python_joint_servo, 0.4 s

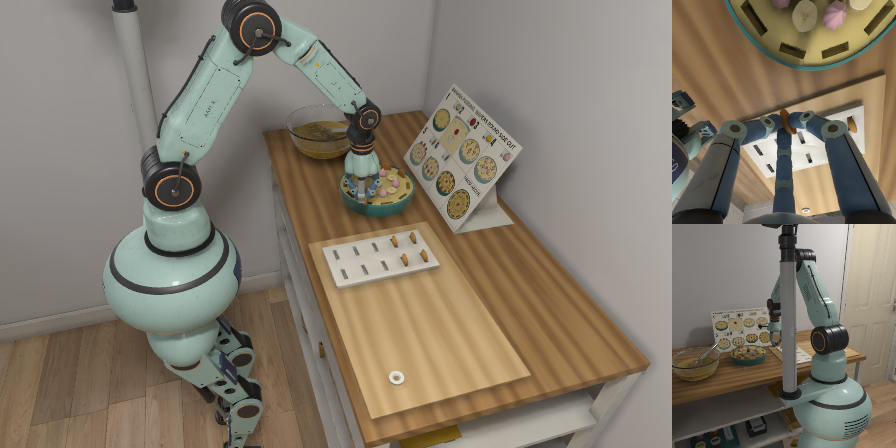R joints -7 26 111 -1 38 58, 464 54 120, 2 0 -100, 65 -76 2, 8, tips 0 -11 146, 12 7 147, -10 6 145. Torso joints 320. Base. Camera 104 -980 921, 21 74 -63, 96 -27 0
arm.servo_j([-0.119, 0.449, 1.930, -0.025, 0.668, 1.007])
arm.gripper.move(0.008)
arm.move_thumb(0.000, -0.011, 0.146)
arm.move_index(0.012, 0.007, 0.147)
arm.move_middle(-0.010, 0.006, 0.145)
torso.move(0.320)
base.move(0.000, 0.000, 0.000)

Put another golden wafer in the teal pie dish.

arm.servo_j([-0.316, 0.519, 1.868, -0.045, 0.656, 1.128])
arm.gripper.move(0.000)
arm.move_thumb(0.000, -0.006, 0.144)
arm.move_index(0.003, 0.000, 0.142)
arm.move_middle(-0.007, 0.007, 0.145)
